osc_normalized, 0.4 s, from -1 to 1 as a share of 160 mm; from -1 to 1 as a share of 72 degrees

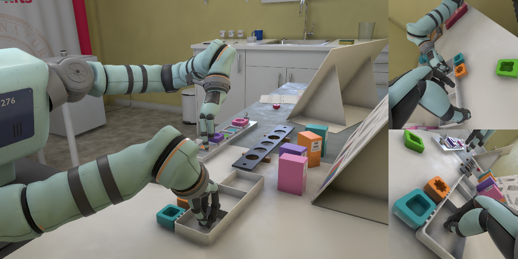R 598 114 14, 0 1 -100, 6 100 1, 0, tips 11 41 102, 18 37 104, 4 40 104. L 509 293 102, -1 1 -100, -35 94 1, 34, tips 13 -7 104, 13 -71 105, 5 -37 62. Base. Camera 873 -328 384, -51 79 -33, 85 53 -5

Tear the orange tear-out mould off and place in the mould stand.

[0.000, 0.000, 0.000, 0.000, 0.000, 0.000, 1.00, 0.000, 0.000, 0.000, 0.000, 0.000, 0.000, 0.000, 0.000, 0.000, 0.130, -0.587, -0.113, -0.001, -0.001, -0.215, 0.16, 0.000, 0.000, 0.000, 0.000, 0.000, 0.000, 0.000, 0.000, 0.000, 0.000, 0.000, 0.000]
